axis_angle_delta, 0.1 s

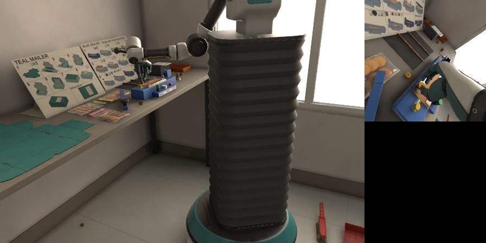R 453 -384 872, 1 -1 -100, -34 -94 0, 11, tips 14 36 122, 23 63 125, 6 62 124, -10 41 59, -21 40 54. Base. Camera 394 1232 1277, -9 -92 -38, -99 11 -5

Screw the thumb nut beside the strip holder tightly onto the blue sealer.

position: 0.0 0.1 -0.5; rotation: 0.01 0.03 1.00 18.0; gripper: 3.1; thumb: 0.1 -1.4 0.3; index: 0.0 0.6 0.1; middle: 0.0 0.7 0.1; ring: 0.0 -0.1 0.4; little: 0.0 0.0 0.4
base: 0.0 0.0 0.0
